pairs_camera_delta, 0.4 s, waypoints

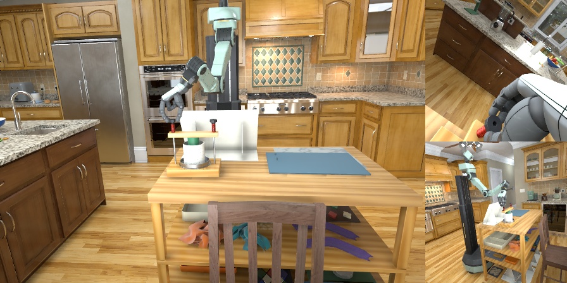R -184 -106 1276, 4 96 26, -99 1 11, 26, tips 20 34 148, 30 80 149, 8 79 149, -13 52 67. Base. Camera 496, -3 -96 -27

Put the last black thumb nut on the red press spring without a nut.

position x=-1 y=+1 z=+0 rotation rx=+0.1 ry=-11.2 rz=-3.1 grip=+3 thumb thumb_x=+0 thumb_y=-1 thumb_z=+0 index index_x=+0 index_y=+1 index_z=+0 middle middle_x=+0 middle_y=+2 middle_z=+0 ring ring_x=+0 ring_y=+0 ring_z=+0 | base forward=+0 left=+0 turn_left=+0.0
